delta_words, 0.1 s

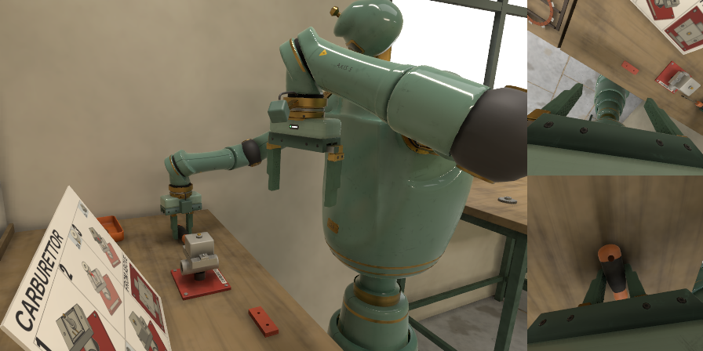R -233 427 1005, 0 100 0, 83 0 56, 33. L 66 162 574, 0 100 0, -71 0 71, 110. Base. Camera 444, 1 23 97, 100 -3 0

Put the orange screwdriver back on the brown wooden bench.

R right 0 tipaway 0 close 33 L right 0
